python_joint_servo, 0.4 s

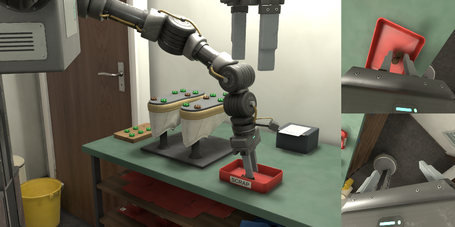R joints -26 141 16 119 -49 29 150, 437 -408 440, 0 0 -100, 0 -100 0, 110. L joints 70 -3 -113 46 -51 -6 103, 617 50 42, 19 -6 -98, -62 -78 -7, 30. Torso joints 910. Camera 245 -949 508, 13 96 -26, 99 -13 -2
right.servo_j([-0.450, 2.466, 0.284, 2.075, -0.862, 0.512, 2.611])
right.gripper.move(0.110)
left.servo_j([1.226, -0.046, -1.979, 0.795, -0.888, -0.100, 1.802])
left.gripper.move(0.030)
torso.move(0.910)

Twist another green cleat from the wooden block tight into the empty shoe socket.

right.servo_j([-0.449, 2.468, 0.285, 2.077, -0.862, 0.512, 2.614])
left.servo_j([1.352, 0.055, -1.931, 1.048, -1.008, -0.123, 1.932])
left.gripper.move(0.034)
